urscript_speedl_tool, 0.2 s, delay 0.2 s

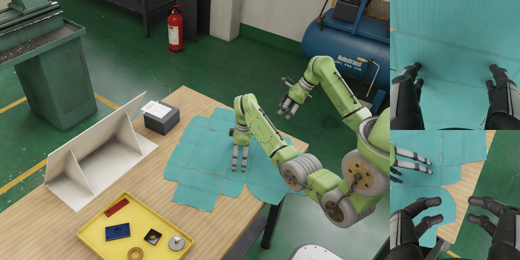R 361 911 1103, -47 88 -5, 28 20 94, 44, tips 18 -30 131, 18 30 130, -18 30 130, -18 -30 130. L 182 1003 954, -1 100 0, -12 0 -99, 126, tips 18 75 146, 18 -73 147, -18 -74 147, -18 75 146. Base. Camera 1018, 0 67 74, 100 0 0

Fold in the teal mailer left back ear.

speedl(in_tool([0.000, 0.000, 0.000, 0.00, 0.00, 0.00]), a=5) # right
rq_move(166) # right
set_thumb([0.000, 0.000, 0.000]) # right
set_index([0.000, 0.000, 0.000]) # right
set_middle([0.000, 0.000, 0.000]) # right
set_ring([0.000, 0.000, 0.000]) # right
speedl(in_tool([0.049, -0.012, -0.005, 0.01, 0.00, -0.66]), a=5) # left
rq_move(0) # left
set_thumb([0.000, 0.000, 0.000]) # left
set_index([0.000, 0.000, 0.000]) # left
set_middle([0.000, 0.007, 0.002]) # left
set_ring([0.000, 0.000, 0.000]) # left
set_base([0.000, 0.000, 0.00])
